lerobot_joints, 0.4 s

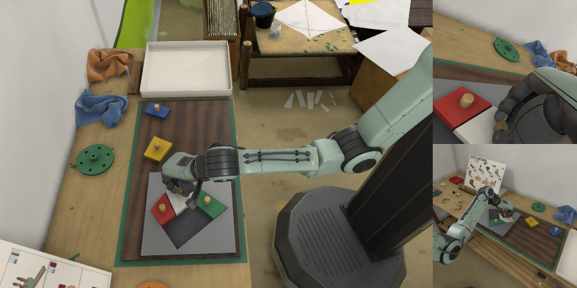R joints 4 16 88 -28 -79 48, 663 -125 55, 2 -2 -100, 60 -80 2, 10, tips 19 40 149, 30 70 150, 8 69 150, -13 50 74. Torso joints 655. Camera 695 332 876, -17 -57 -80, -96 29 0
{"j1.pos": 4.0, "j2.pos": 16.5, "j3.pos": 88.4, "j4.pos": -28.4, "j5.pos": -78.9, "j6.pos": 48.3, "grip.pos": 9, "thumb_x.pos": 18.9, "thumb_y.pos": 40.4, "thumb_z.pos": 149.0, "index_x.pos": 30.3, "index_y.pos": 70.2, "index_z.pos": 149.9, "middle_x.pos": 7.7, "middle_y.pos": 69.3, "middle_z.pos": 150.0, "ring_x.pos": -13.3, "ring_y.pos": 49.6, "ring_z.pos": 73.7, "t1.pos": 655.0}

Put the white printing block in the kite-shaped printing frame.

{"j1.pos": 4.3, "j2.pos": 16.4, "j3.pos": 88.2, "j4.pos": -28.3, "j5.pos": -78.6, "j6.pos": 48.2, "grip.pos": 2, "thumb_x.pos": 19.4, "thumb_y.pos": 45.5, "thumb_z.pos": 147.6, "index_x.pos": 29.9, "index_y.pos": 68.9, "index_z.pos": 149.6, "middle_x.pos": 7.7, "middle_y.pos": 68.3, "middle_z.pos": 149.7, "ring_x.pos": -13.3, "ring_y.pos": 48.6, "ring_z.pos": 75.7, "t1.pos": 655.0}
